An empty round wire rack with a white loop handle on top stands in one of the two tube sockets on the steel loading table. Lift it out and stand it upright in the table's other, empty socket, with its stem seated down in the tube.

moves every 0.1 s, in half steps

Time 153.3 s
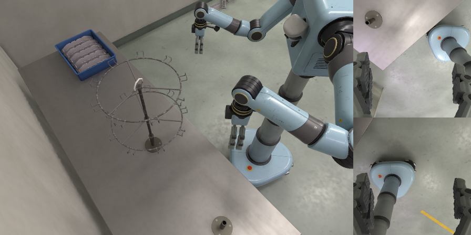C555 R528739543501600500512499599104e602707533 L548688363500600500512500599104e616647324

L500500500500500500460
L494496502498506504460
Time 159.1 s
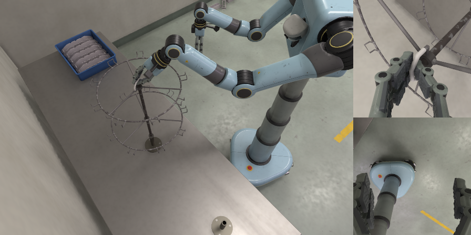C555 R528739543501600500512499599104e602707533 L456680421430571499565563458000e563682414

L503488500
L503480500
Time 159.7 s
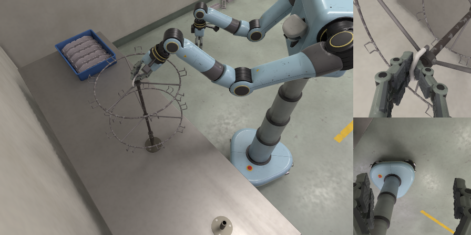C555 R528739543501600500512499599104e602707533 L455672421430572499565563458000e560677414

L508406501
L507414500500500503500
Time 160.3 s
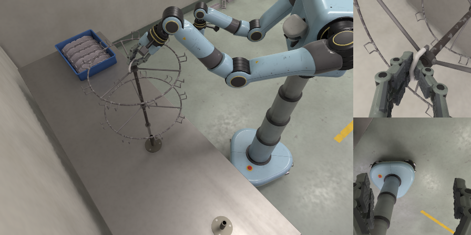C555 R528739543501600500512499599104e602707533 L456653421430571499565563458000e555665415

hold
hold
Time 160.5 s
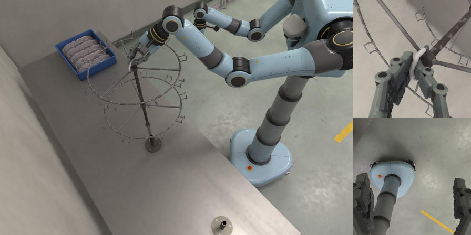C555 R528739543501600500512499599104e602707533 L456653421430571499565563458000e555665415

hold
hold
L510486500
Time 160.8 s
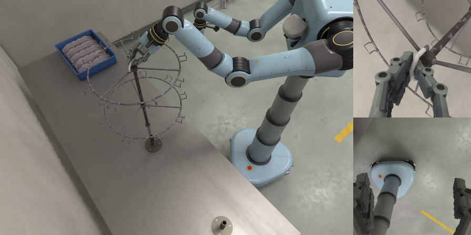C555 R528739543501600500512499599104e602707533 L456653421430571499565563458000e555665415

hold
hold
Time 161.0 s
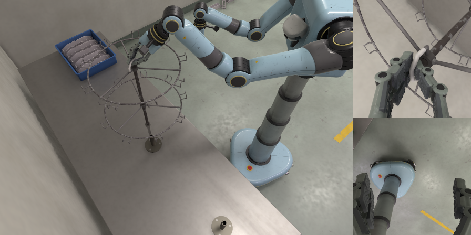C555 R528739543501600500512499599104e602707533 L456653421430571499565563458000e555666415

hold
L509488499
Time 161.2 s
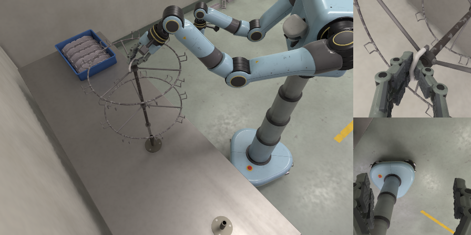C555 R528739543501600500512499599104e602707533 L456653421430571499565563458000e555666415

L510488493
L511488485500498503500
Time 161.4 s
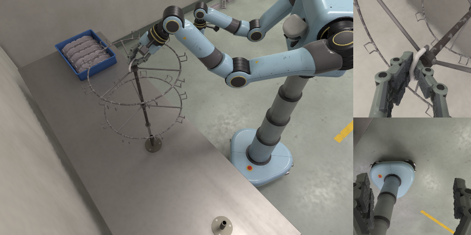C555 R528739543501600500512499599104e602707533 L456653421430571499565563458000e555666414

L511488475498496504500
L513488466497496502500
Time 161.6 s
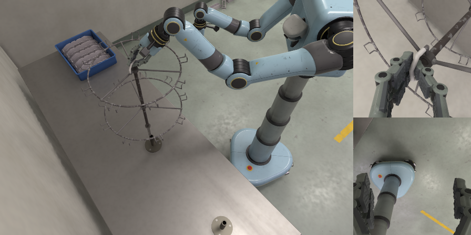C555 R528739543501600500512499599104e602707533 L457653418429571498565564459000e555667413

L513488456498496501500
L514488448498494501500
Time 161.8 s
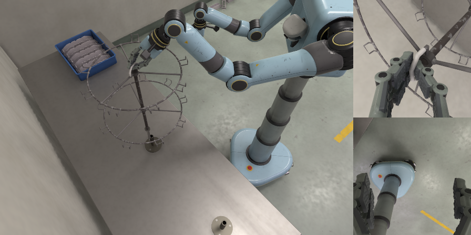C555 R528739543501600500512499599104e602707533 L457653414429571497566564459000e555667410

L517490438498492501500
L520488432498490501500
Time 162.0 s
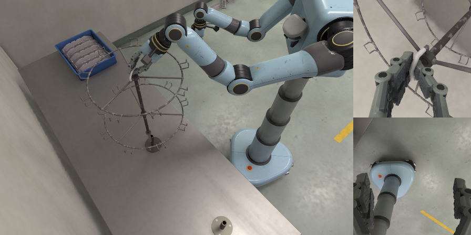C555 R528739543501600500512499599104e602707533 L458653409430571496566564461000e555668406

L520488422498490501500
L523488412498488501500
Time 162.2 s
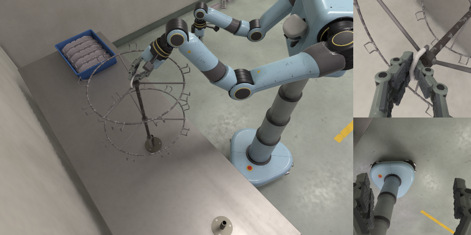C555 R528739543501600500512500599104e602707533 L459653399430571493568564464000e556668401

L527488404497488502500
L531490399497488502500
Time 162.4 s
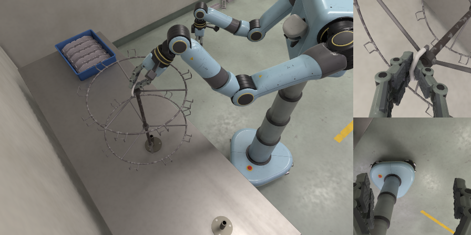C555 R528739543501600500512500599104e602707533 L461653389430571490570564467000e557669394

L536490396498488501500
L541488396498486501500
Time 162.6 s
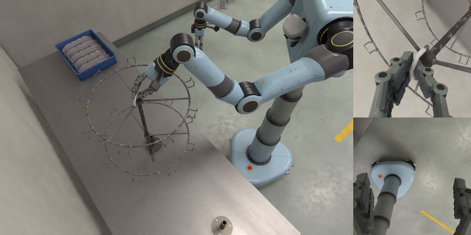C555 R528739543501600500512499599104e602707533 L464653378431571487571564469000e559670385

L545488399498486501500
L550490402498486501500
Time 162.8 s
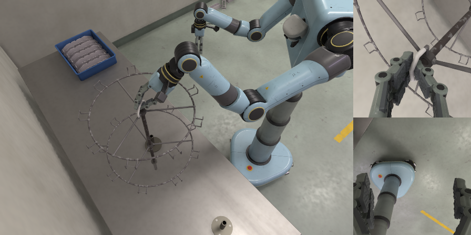C555 R528739543501600500512499599104e602707533 L468653367431571484572564473000e562670377

L557490405498484501500
L564490407498482501500
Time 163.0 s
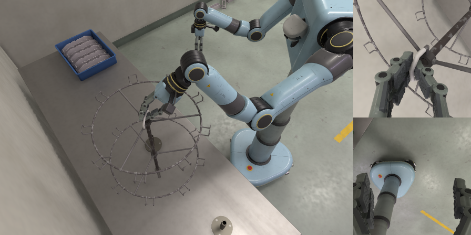C555 R528739543501600500512499599104e602707533 L473653357432571480573564477000e567670369

L569488411497482500500
L575488416497478500500
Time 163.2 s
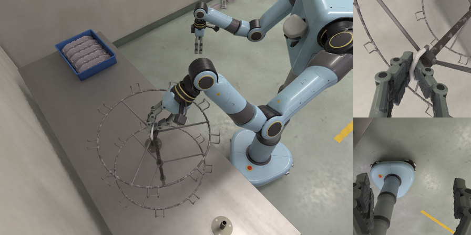C555 R528739543501600500512499599104e602707533 L478654349433571477574564481000e572670360

L582488422498476501500
L588488427498472501500
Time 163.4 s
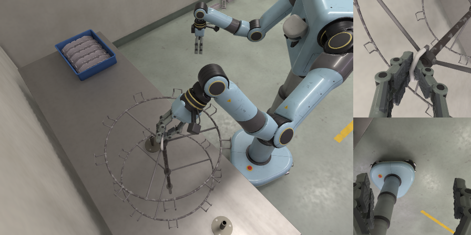C555 R528739543501600500512499599104e602707533 L487653338436571470576564489000e579670351

L593488434497470500500
L596488438497466500500
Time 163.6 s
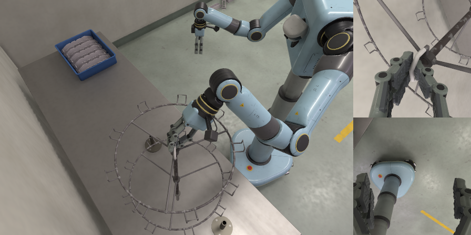C555 R528739542501600500512499599104e602707533 L496653331440571463577564497000e588667343

L598488444497464500500
L594488452497464500500
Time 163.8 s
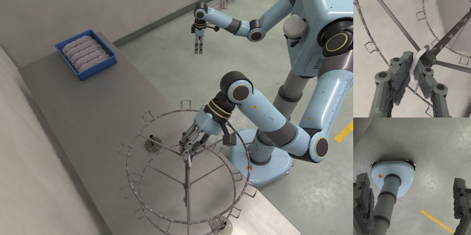C555 R528739542501600500512499599104e602707533 L505653324445570455576564507000e598662335

L587488460497462500500
L582488466500462500500
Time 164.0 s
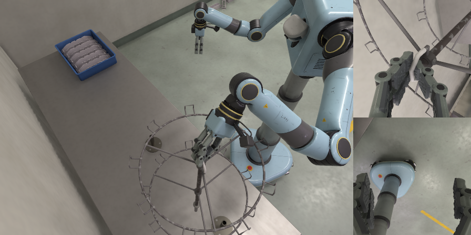C555 R528739542501600500512499599104e602707533 L514653320451570448575564517000e606655329

L574488469500462500500e583368458
L566488475499462498500e567360477
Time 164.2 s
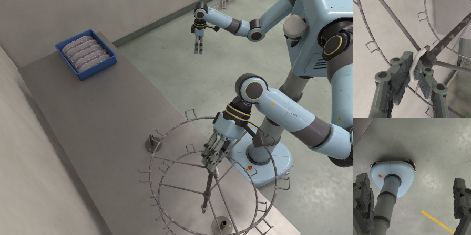C555 R528739542501600500512499599104e602707533 L521653316459570442571564528000e615642324

L559486480499462498500e530428493
L553488484499464498500e514464500
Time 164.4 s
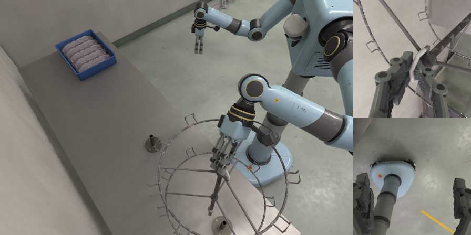C555 R528739542501600500512499599104e602706533 L526653314465571438568564535000e618633323

L548490485500464500500e516418506
L544488486497462500500e515376514
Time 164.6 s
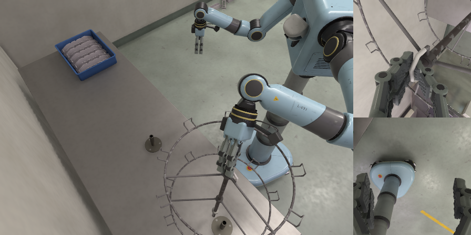C555 R528739543501600501512499599104e602707533 L531654311476571434561564546000e619627323

L541486492497462500500
L536482499497464500500
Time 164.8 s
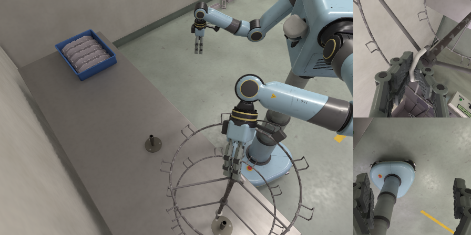C555 R528739542501600501512499599104e602707533 L535653309486571430554564554000e619615325

L528488502499468498500
L521488502499470498500
